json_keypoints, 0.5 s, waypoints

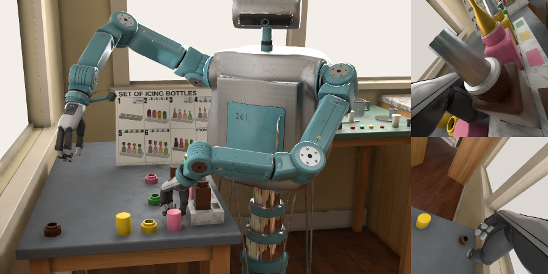R 580 -332 197, 0 -1 -100, 97 26 0, 35, tips 16 22 124, 21 72 126, 4 72 126. L 437 -96 17, 0 0 -100, 17 99 1, 14, tips 15 -31 125, 21 -63 126, 4 -59 126. Base. Camera 1464 605 588, -83 -49 -26, -51 86 1
{"right": {"points": [580.0, -331.1, 317.5, 553.7, -339.0, 197.5, 606.8, -324.7, 197.5], "thumb": [15.6, 21.9, 124.5], "index": [21.2, 71.7, 125.7], "middle": [4.4, 72.1, 125.5]}, "left": {"points": [436.6, -96.1, 136.9, 440.1, -78.5, 17.0, 434.2, -112.5, 16.8], "thumb": [14.8, -31.2, 124.7], "index": [21.3, -62.7, 125.6], "middle": [3.9, -58.7, 125.7]}, "base": [0.0, 0.0, 0.000]}

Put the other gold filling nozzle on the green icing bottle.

{"right": {"points": [580.1, -331.1, 317.4, 553.6, -339.0, 197.4, 607.0, -324.7, 197.4], "thumb": [15.8, 21.1, 124.4]}, "left": {"points": [436.7, -96.0, 136.7, 438.9, -85.6, 16.8, 435.5, -105.3, 16.7], "thumb": [15.8, -38.1, 122.6], "index": [21.3, -57.7, 124.5], "middle": [3.8, -56.5, 124.8]}, "base": [0.1, 0.0, 0.000]}
